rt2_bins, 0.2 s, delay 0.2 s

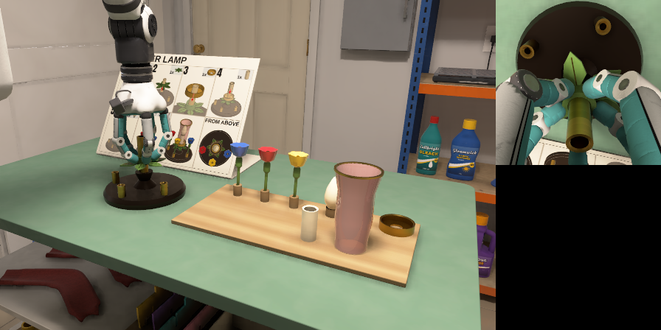R 631 160 87, 0 0 -100, 63 78 0, 26, tips 0 -20 146, 20 -6 146, 13 18 146, -13 17 146, -19 -7 146. Base. Camera -17 -339 338, 87 36 -33, 38 -92 1

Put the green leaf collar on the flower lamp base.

0 128 128 124 128 128 128 237 128 128 128 128 128 128 128 128 128 128 128 128 128 128 128 128 128 128
